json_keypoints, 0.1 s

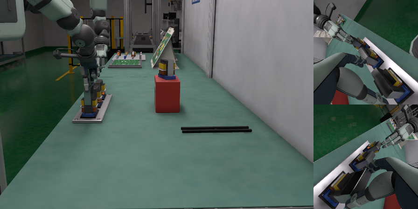R 373 140 113, 4 2 -100, -51 86 0, 67, tips 12 -3 105, 20 77 105, 5 77 105, -8 36 46. L 249 358 123, 2 1 -100, -49 87 0, 81, tips 13 10 104, 20 -88 105, 6 -89 105, -8 -34 55. Base. Camera 1084 -716 342, -45 86 -26, 89 46 1
{"right": {"points": [368.3, 137.9, 233.0, 395.4, 102.7, 113.3, 350.5, 177.7, 113.0], "thumb": [12.2, -2.9, 105.4], "index": [19.8, 77.0, 105.4], "middle": [4.9, 77.0, 105.5], "ring": [-8.4, 36.0, 46.5]}, "left": {"points": [246.4, 356.4, 243.1, 224.1, 401.8, 123.2, 273.2, 314.0, 123.0], "thumb": [12.9, 9.7, 103.5], "index": [19.9, -87.8, 104.5], "middle": [5.5, -88.9, 105.2], "ring": [-8.3, -33.6, 55.0]}, "base": [0.0, 0.0, 0.000]}

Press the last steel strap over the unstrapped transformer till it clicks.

{"right": {"points": [367.9, 138.4, 227.3, 391.0, 109.8, 107.5, 354.0, 171.8, 107.3], "thumb": [12.5, 17.1, 107.6], "index": [19.7, 65.9, 105.9], "middle": [5.3, 66.0, 104.3], "ring": [-8.4, 35.5, 46.8]}, "left": {"points": [246.4, 356.5, 243.0, 224.0, 401.9, 123.2, 273.2, 314.1, 123.0], "thumb": [13.1, 9.9, 103.8], "index": [19.8, -88.1, 104.5], "middle": [5.5, -88.8, 105.3], "ring": [-8.4, -34.0, 54.6]}, "base": [0.3, -0.1, 0.000]}
